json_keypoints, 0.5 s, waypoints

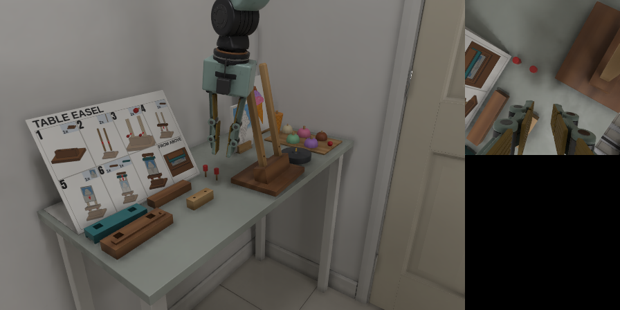R 827 -132 148, 15 0 -99, -90 -42 -13, 29. Camera 254 526 486, 59 -71 -39, -78 -63 -2
{"arm": {"points": [809.4, -131.3, 266.7, 849.6, -121.4, 151.4, 805.1, -141.9, 144.8]}}

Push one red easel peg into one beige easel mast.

{"arm": {"points": [892.1, -124.6, 235.2, 918.1, -147.3, 117.6, 868.6, -148.9, 117.4]}}
